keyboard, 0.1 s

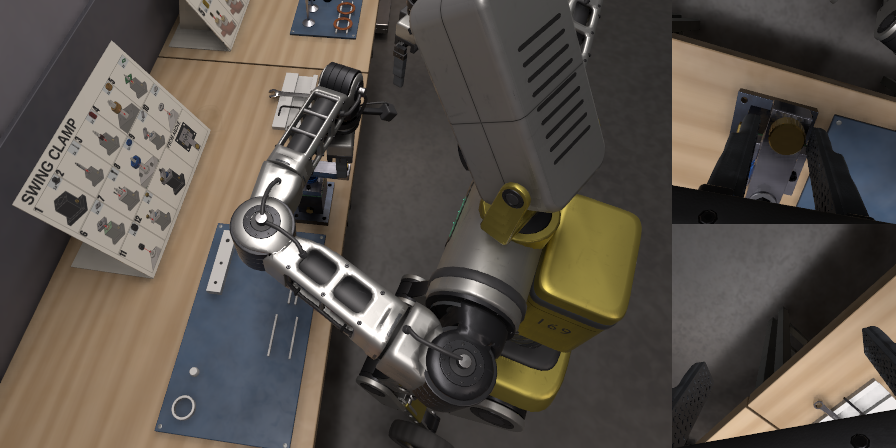R 150 664 765, 0 100 0, -65 0 -76, 110. L -5 744 572, 0 100 0, -9 0 -100, 36. Base. Camera 898, -2 87 50, 100 2 0

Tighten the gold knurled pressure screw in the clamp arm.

L> s1
